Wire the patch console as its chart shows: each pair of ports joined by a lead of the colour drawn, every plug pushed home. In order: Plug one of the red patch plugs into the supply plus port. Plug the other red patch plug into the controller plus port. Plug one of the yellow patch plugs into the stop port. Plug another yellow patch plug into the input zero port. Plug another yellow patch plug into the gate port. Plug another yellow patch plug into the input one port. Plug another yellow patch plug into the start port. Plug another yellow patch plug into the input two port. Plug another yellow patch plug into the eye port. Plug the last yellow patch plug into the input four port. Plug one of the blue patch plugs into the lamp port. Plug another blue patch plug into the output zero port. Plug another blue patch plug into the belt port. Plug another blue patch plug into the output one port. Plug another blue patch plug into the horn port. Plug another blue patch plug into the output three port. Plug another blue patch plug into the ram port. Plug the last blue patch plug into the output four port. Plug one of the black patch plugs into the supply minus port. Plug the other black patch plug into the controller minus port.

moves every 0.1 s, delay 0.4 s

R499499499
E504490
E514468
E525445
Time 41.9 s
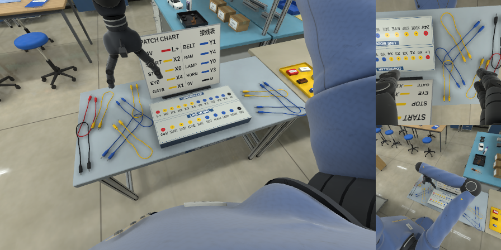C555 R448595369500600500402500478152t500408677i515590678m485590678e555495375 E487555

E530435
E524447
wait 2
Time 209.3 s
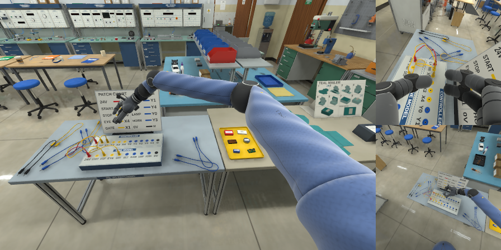C539 R394631430423563497487489598022t500477658i515521660m485521660e554569375 E495538

E552500
hold
hold
hold
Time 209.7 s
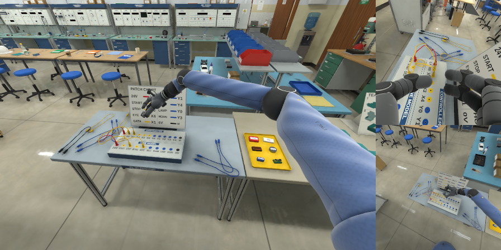C539 R441631449424563514509489599022t500477658i515521660m485521660e585569359 E508538

hold
hold
hold
hold
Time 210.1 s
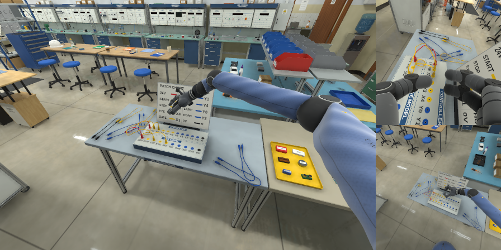C539 R471631454426563524522489597022t500477658i515521660m485521660e602569346 E515538

B501503501
B503508503
B504515504
B506521506
B509527509
B511533511
B512539512
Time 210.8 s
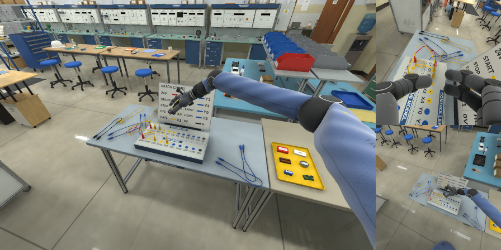C539 R471630455426563524522489597022t500477658i515521660m485521660e602569347 E516538

B513545514
B514549515
B516553517
B517558519
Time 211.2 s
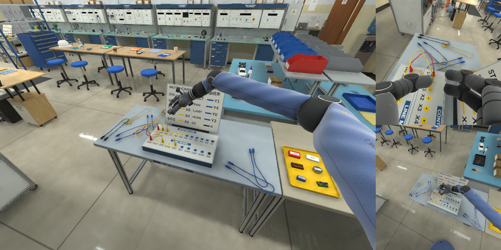C539 R471631455426563524522489597022t500477658i515521660m485521660e602569347 E516538

B518561519
B519564520
B520566521
R498499499 B520567522
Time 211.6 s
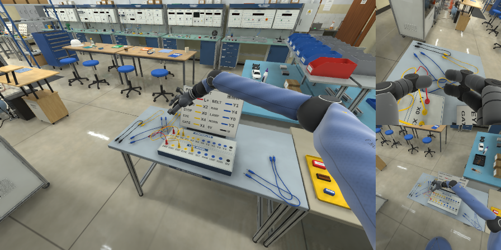C539 R471631455426563524522489597022t500477658i515521660m485521660e602569347 E516538

B520569522
B520569522
B520569522
B520568521
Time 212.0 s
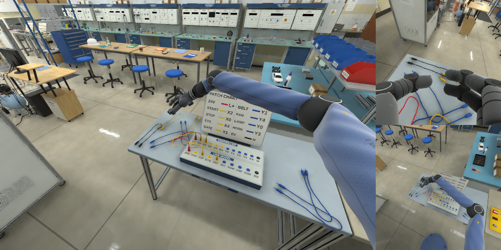C539 R471631455426563524522489597022t500477658i515521660m485521660e598569349 E516538

B520567521
B519565521
B518561519
B517558518
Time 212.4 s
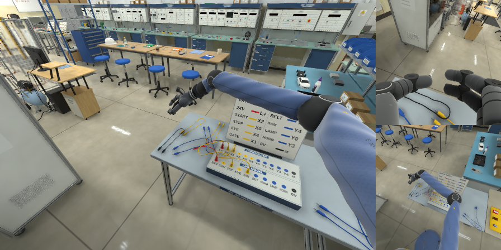C539 R471631454426563524522489597022t500477658i515521660m485521660e602569346 E516538

B516555517
B515550516
B514545515
B512540513
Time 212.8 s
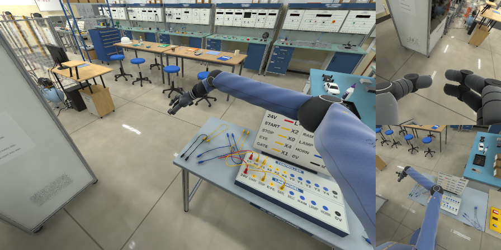C539 R472631454427564524522489597022t500477658i515521660m485521660e603569346 E516538

B510535511
B509529509
B507523507
B505516505
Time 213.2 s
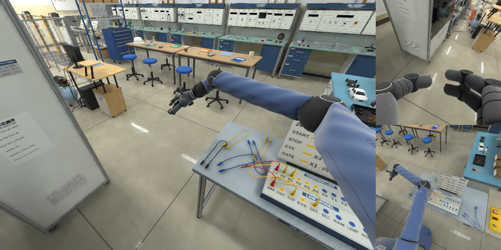C539 R472631454427564524522489597022t500477658i515521660m485521660e601569348 E516538

B503509503
hold
hold
hold
